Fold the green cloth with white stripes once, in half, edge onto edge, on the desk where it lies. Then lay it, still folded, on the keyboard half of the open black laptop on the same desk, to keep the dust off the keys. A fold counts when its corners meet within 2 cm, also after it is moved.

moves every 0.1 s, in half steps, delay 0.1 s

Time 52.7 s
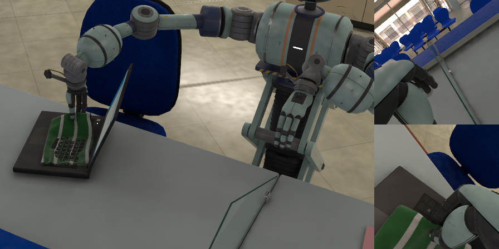C533 R423788687497595469503531595000t516545622i521558625m504557624r487554622e479721741 L585746613491598481541521589085t515503624i521403626m504403625r488403622e675733627

R500520474490500503500
R502520476488500501500
R502518476486500501500
R504516478484500499500
R503512484484500499500e511514467
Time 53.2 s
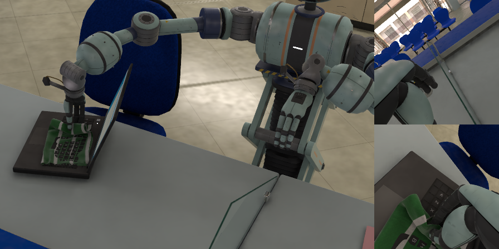C533 R422793678496592460502540592000t516545622i521558625m504557624r487554622e480725736 L585746613491598481541521589085t515503624i521403626m504403625r488403622e675733627

R502506494488500501500
R504498500
hold
hold
hold
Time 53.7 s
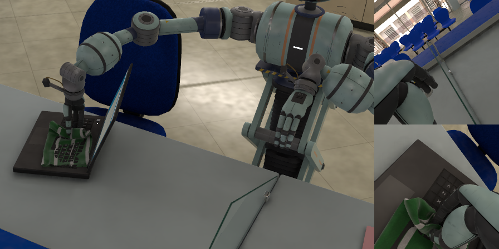C533 R422795675496588453502547588000t516545622i521558625m504557624r488554622e480725737 L585746613491598481541521589085t515503624i521403626m504403625r488403622e675733627

hold
hold
R505500518506500498500
R506500531512500499500
R507500537514500499500
R509498539514500499500
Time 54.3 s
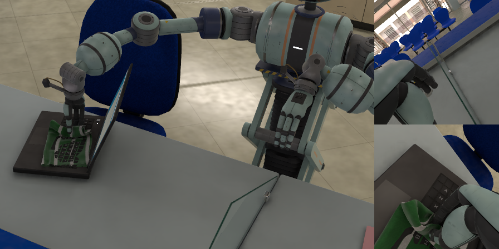C533 R422795679497591458503542591000t516545622i521558625m504557624r488554622e480725737 L585746613491598481541521589085t515503624i521403626m504403625r488403622e675733627

R507500541512500499500
R507500539510500497500
R507500537510500497500
R506502531510498499500
R504502520
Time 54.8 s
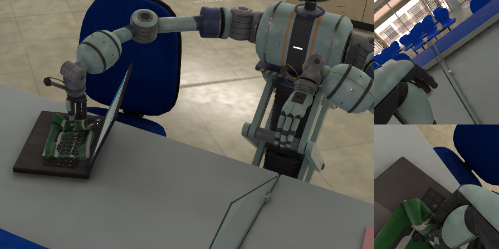C533 R423796688499595468503532595000t516545622i521558625m504557624r488554622e479724741 L585746613491598481541521589085t515503624i521403626m504403625r488403622e675733627

hold
hold
hold
R504482504502500500500
R505464506506500498500
R505450506508500499500
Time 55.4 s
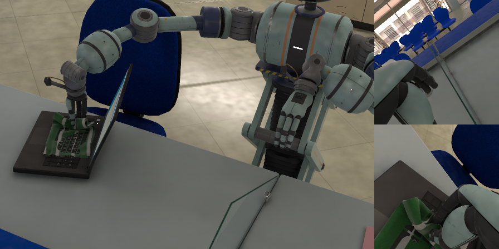C533 R423794690499595470502530595000t516545622i521558625m504557624r488554622e479723742 L585746613491598481541521589085t515503624i521403626m504403625r488403622e675733627

R505444506508500501500
R505444510506500500500
R507446515506500500500e510480471
R505452518e508482473
R505460516504498502500
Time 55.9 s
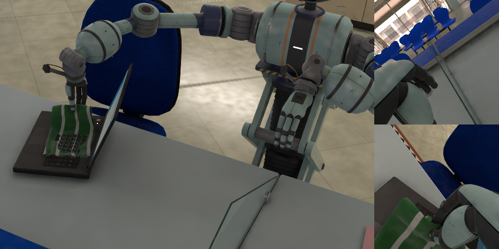C533 R423781691499597477503523597000t516545622i521558625m504557624r488554622e479717741 L585746613491598481541520589085t515503624i521403626m504403625r488403622e675733627

R505478512
hold
R504498504
hold
hold
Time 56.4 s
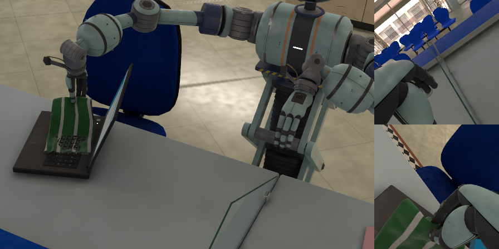C533 R423775693498598478501522598000t516545622i521558625m504557624r488554622e479715743 L585746613491598481541521589085t515503624i521403626m504403625r488403622e675733627

hold
hold
R506500504
hold
R504498504
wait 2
R503500506
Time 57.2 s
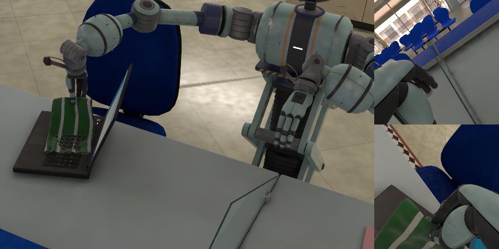C533 R423775693498598478501522598000t516545622i521558625m504557624r488554622e479715743 L585746613491598481541521589085t515503624i521403626m504403625r488403622e675733627

R505506518
R505512535502502500500
R504518546502502498500
R504524554504500498500
R504528554504500498500
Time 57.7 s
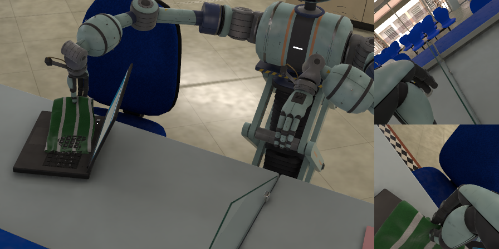C533 R424779700499598480502520598000t516545622i521558625m504557624r488554622e478716748 L585746613491598481541521589085t515503624i521403626m504403625r488403622e675733627

R504528552504500498500
R504530548506500498500
R502530544506500500500
R503528538506500500500
R505526533
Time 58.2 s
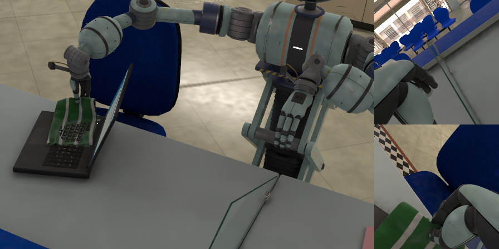C533 R424788713499599485502515599000t516545622i521558625m504557624r488554622e477720759 L585746613491598481541521589085t515503624i521403626m504403625r488403622e675733627

R504524524502500500500
R502522520502502500500
R503512512
hold
hold
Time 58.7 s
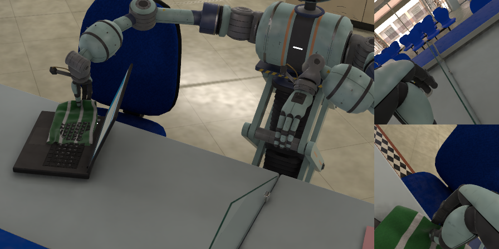C533 R424794717499599487503513599000t516545622i521558625m504557624r488554622e477722762 L585746613491598481541521589085t515503624i521403626m504403625r488403622e675733627

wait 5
Ri499490497m500497499
Rt500508497i499493498m500500499r500503500
Rt499494501i499502500m500507501r500509500
Rt499481502i500511500m500513501r500510500
Rt499478502i500513500m500513501r500513500
Rr500510500
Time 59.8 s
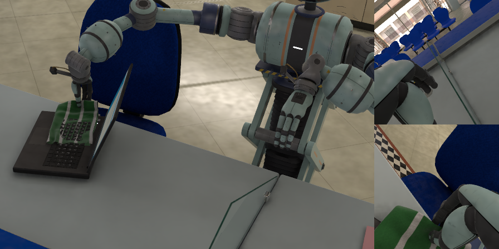C533 R424794717499599487503513599008t515539623i521561625m504563625r487561622e477722762 L585746613491598481541521589085t515503624i521403626m504403625r488403622e675733627

Rr500507500
hold
hold
hold
hold
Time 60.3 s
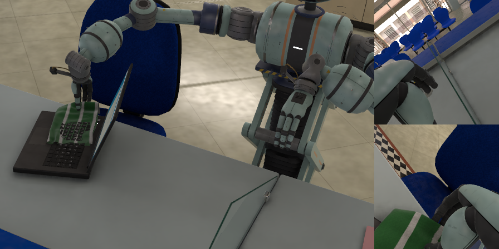C533 R424794717499599487503513599035t515522624i521571625m504572625r487572622e477722762 L585746613491598481541521589085t515503624i521403626m504403625r488403622e675733627

hold
R504478504498496502500t500499500i500502500m500502500r500502500
R504458504496494502500t500498500e503482492
R502448504494492502500t500496500i500504500m500504500r500504500
R500446504492490503500t500498500i500502500m500502500r500502500
R500460502494484503500t500496500i500503500m500504500r500504500
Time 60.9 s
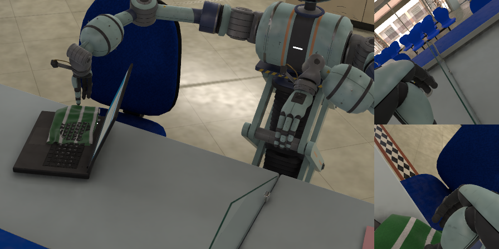C533 R424786717499599484499516599039t515520624i521574625m504574625r487574622e477719766 L585746613491598481541521589085t515503624i521403626m504403625r488403622e675733627

R498476498498480502500t500498500m500501500r500502500
R496486496500474500500t500496500i500503500m500503500r500504500
R496488496500468500500t500498500m500501500r500501500
R496490498500466502500t501497500i500503500m500504500r500503500
R496490496500466502500t501499500i500501500m500502500r500501500
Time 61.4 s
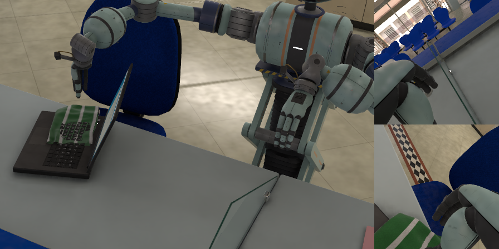C533 R423780716501598481477519596047t514516624i521578625m504578625r487579622e477718770 L585746613491598481541521589085t515503624i521403626m504403625r488403622e675733627

R497492494500464502500t500497500i500503500m500504500r500504500
R494494496500464502500t500498500i500502500m500501500r500502500
R494494496500466502500t500496500i500504500m500503500r500504500
R495494494500466500500t500499500i500501500m500501500r500501500
R497494492500466500500t500496500i500504500m500504500r500503500
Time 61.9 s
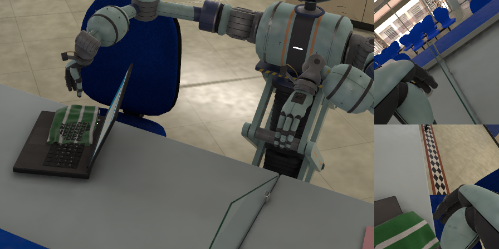C533 R421778714506598483447518583054t515513624i521581625m504581625r487582622e478719774 L585746613491598481541521589085t515503624i521403626m504403625r488403622e675734627

R497494492500466502500t500499500i500501500m500501500r500501500
R497494492498466502500t500496500i500504500m500504500r500504500
R497496492498466502500t500499500i500501500m500501500r500501500e499488486
R497498492500466502500t500496500i500504500m500504500r500504500e497492484
R497496492500466502500t500499500i500501500m500501500r500501500e497496484
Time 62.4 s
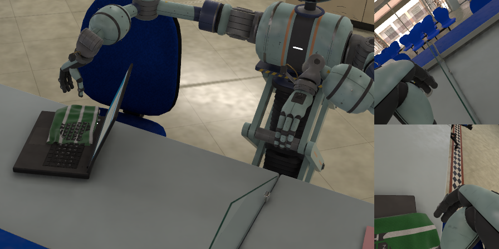C533 R420777711511598485422518561061t515509624i521585625m504585625r487586622e478720777 L585746613491598481541521589085t515503624i521403626m504403625r488403622e675734627

R499500492498466500500t500496500i500504500m500504500r500504500
R499498490498466500500t500499500i500501500m500501500r500501500
R501498488498466502500t500496500i500504500m500504500r500504500
R501500488498466502500t500499500i500501500m500501500r500501500
R501500488498466500500t500496500i500504500m500504500r500504500
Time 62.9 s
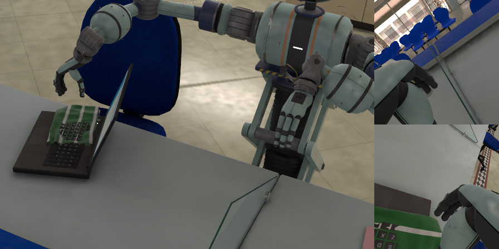C533 R419777707514598488407517532068t515506624i521588625m504589625r487589622e479721780 L585746613491598481541521589085t515503624i521403626m504403625r488403622e675734627

R501502488500466500500t500499500i500501500m500501500r500501500
R501502490500466502500t500495500i500504500m500504500r500504500
R503502488498466502500t500498500i500501500m500501500r500501500
R503502488498466500500t500495500i500504500m500504500r500504500
R503502488498466500500t500499500i500501500m500501500r500501500
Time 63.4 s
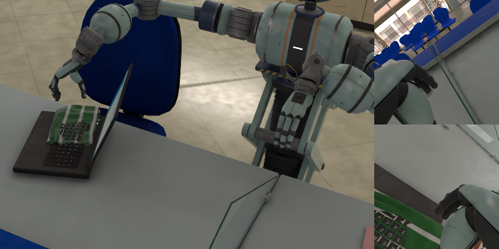C533 R419778703516598493401517500077t515501624i521593625m504593625r487593622e479722782 L585746613491598481541521589085t515503624i521403626m504403625r488403622e675733627

R505502488498466502500t500496500i500504500m500504500r500504500
R507504491498466502500t500499500i500501500m500501500r500501500
R509506487498466500500t500496500i500504500m500504500r500505500
R511506485498466500500t500499500i500501500m500501500r500501500
R513506483498466502500t500496500i500504500m500505500r500504500
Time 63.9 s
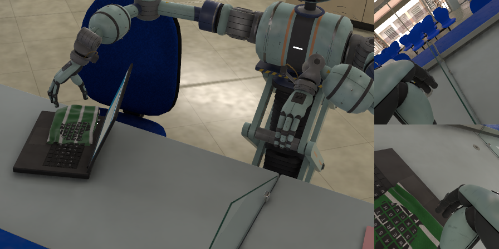C533 R420780699518598497407516467084t515497624i521596625m504596625r487597622e479723783 L585746613491598481541521589085t515503624i521403626m504403625r488403622e675733627

R515508483498466502500t500499500i500501500m500502500r500501500
R517510485498466500500t500496500i500504500m500505500r500504500
R519510486498466500500t500499500i500501500m500501500r500502500
R519508486498466500500t501497500i500503500m500503500r500504499e495488465
R519510486498466500500r501502499
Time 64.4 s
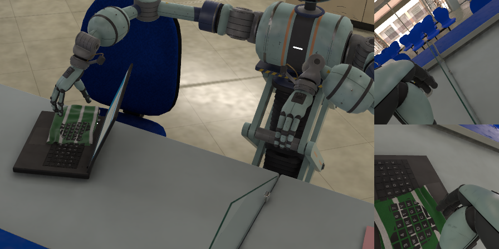C533 R424782694517598501422515439094t514492624i521601625m504601625r487602622e479723782 L585746613491598481541521589085t515503624i521403626m504403625r488403622e675733627

R519508486498466500500t500497499i500503499m500503500r501503500
R521510486498466500500t500499500i500501500r500501500
R519510484498466500500t500498499i500502499m501502500r500502500
R519510484498466500500t500499500i500502499m501501500r499500500
R521510486498468502500t500498499i500502499m500502500r500502500
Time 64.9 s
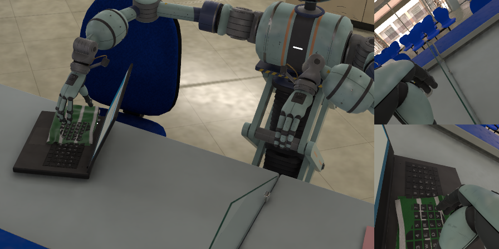C533 R429786689516598506447514417096t515489624i521603625m504604625r488605622e478723778 L585746613491598481541521589085t515503624i521403626m504403625r488403622e675733627

R519508488498470502500t500499500
R512502495500482500500
R506500500500494500500
hold
hold
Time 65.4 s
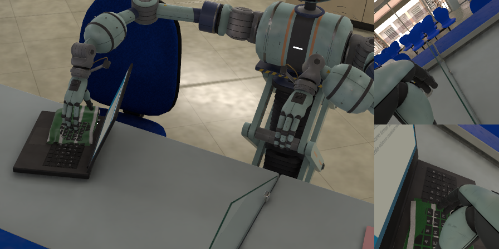C533 R432788686514599508465512407096t515488623i522605624m504606625r487607621e478723775 L585746613491598481541521589085t515503624i521403626m504403625r488403622e675733627

R502498504
R501508508
R501520514
R501522512
R502518506
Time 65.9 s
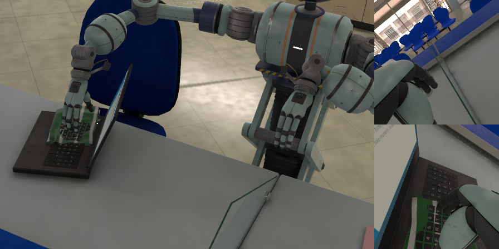C533 R432791688514599508465512407096t515488623i522605624m504606625r487607621e478724776 L585746613491598481541521589085t515503624i521403626m504403625r488403622e675733627

R502510502
R504504502
hold
R504500504
hold
